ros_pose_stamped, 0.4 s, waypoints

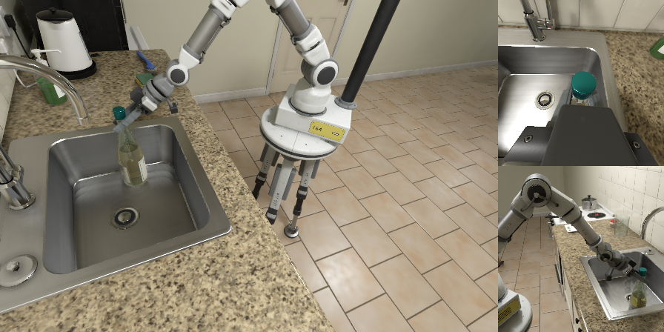R 443 -514 252, 48 -59 -65, -77 -63 0, 28. Camera 950 9 760, -71 -15 -69, -32 94 13
pose: {position: {x: 0.4428, y: -0.5139, z: 0.2518}, orientation: {x: 0.820, y: -0.387, z: 0.380, w: 0.181}}
gripper: {position: 0.0279}

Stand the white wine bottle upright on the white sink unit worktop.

pose: {position: {x: 0.4417, y: -0.5158, z: 0.3526}, orientation: {x: 0.819, y: -0.386, z: 0.384, w: 0.182}}
gripper: {position: 0.0003}
